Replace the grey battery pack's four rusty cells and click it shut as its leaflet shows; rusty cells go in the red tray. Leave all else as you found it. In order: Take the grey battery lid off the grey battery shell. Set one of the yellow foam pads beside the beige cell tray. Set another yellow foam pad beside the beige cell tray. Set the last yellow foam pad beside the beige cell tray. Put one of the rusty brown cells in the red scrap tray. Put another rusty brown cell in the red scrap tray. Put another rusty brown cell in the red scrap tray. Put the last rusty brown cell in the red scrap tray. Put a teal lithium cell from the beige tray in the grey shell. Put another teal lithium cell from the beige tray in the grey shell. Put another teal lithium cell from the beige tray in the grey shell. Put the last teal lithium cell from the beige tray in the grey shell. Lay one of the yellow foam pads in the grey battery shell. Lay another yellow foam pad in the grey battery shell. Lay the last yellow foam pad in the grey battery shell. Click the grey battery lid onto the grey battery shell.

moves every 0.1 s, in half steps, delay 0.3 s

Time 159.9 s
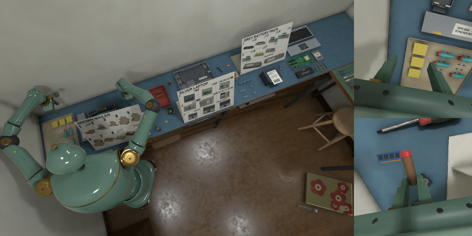C572 R414819391496600497533499406017e464745345 L280796365495600501535502406061e266737294

R590502506
R592506501
R592510499e550526465 Le498500499
R591522496
R578538493
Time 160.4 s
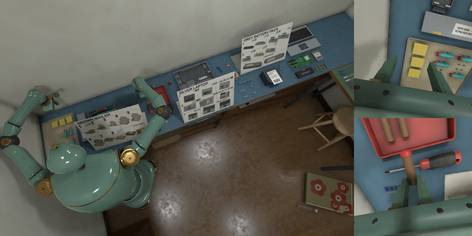C572 R437820393496600498533499406017e477751337 L280796365495600500535502406061e266738294

R557550492
R530546494
R511534498
R503514499
hold
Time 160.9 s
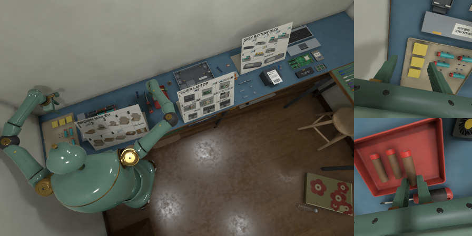C572 R455831392496600497533499406017e486758331 L280796365495600500535502406061e265738294

hold
hold
R500506500
R500512500
R500514500
R500512500502500501514
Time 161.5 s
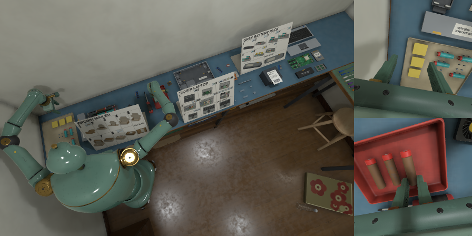C572 R455833392496600498533499406017e485759331 L280796365495600500535502406061e265738294

R501506498502500501506
R501502498500500500500
hold
hold
R501498498
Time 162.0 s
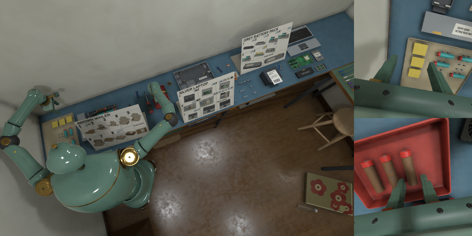C572 R455836392496600498533499406023e485760331 L280796365495600500535502406061e265738294

hold
hold
hold
R501480498
R496458499500498500500
R477446504500488500500
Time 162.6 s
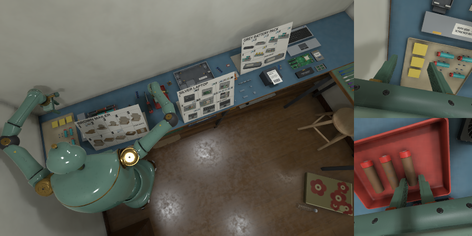C572 R455836392496600498533499406023e485760331 L280796365495600500535502406061e265738294

R457442511500476500500
R442448517500470500500
R435458514500466500505
R427472500500464500500
R421484487500466500506e467478524
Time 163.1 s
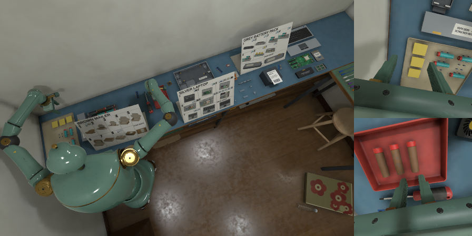C572 R447823394496600497547500412023e482755334 L280796365495600500535502406061e265738294

R418492479500466500500
R414496478500464500506
R413498480500466500500
R413498482499466502505
R415498481499464502500
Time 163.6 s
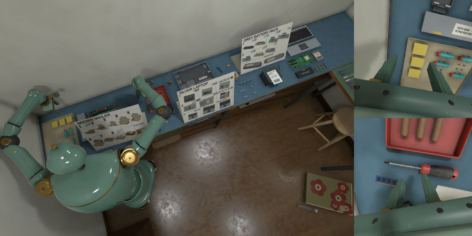C572 R426819392498600496574499433040e472750341 L280796365495600500535502406061e265738294

R418494479500464500506
R419494476500466500500
R417494475501466503506
R417496475501466503500
R417496475499466502505e438488517
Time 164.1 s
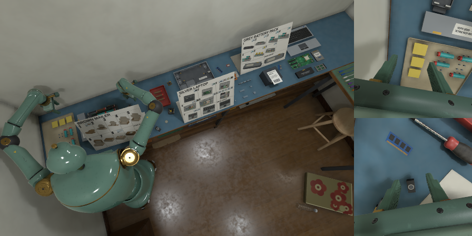C572 R403818388500600495592498462051e458748348 L280796365495600500535502406061e265738294

R419498478500466500500
R420500480500466500506
R419502482499464502500
R417502481499464502506
R416500479502466501500
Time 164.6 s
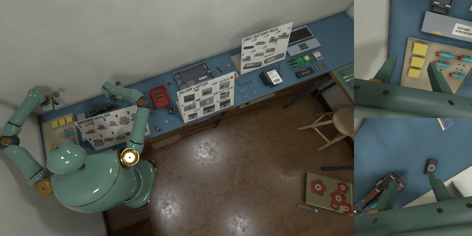C572 R382818384501600496600499491068e441746353 L280796365495600500535502406061e265738294

R415498476502466501504
R416498474499470502500
R417502475499474502500
R433508479502486501500
R453510482502496501500
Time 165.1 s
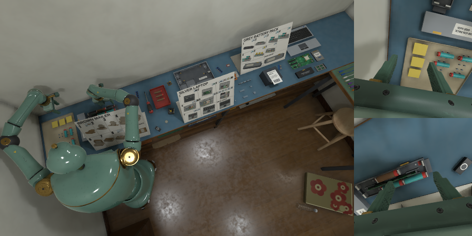C572 R356818379502600495596499527078e420746355 L280796365495600500535502406061e265738294

R476508489
hold
hold
hold
hold
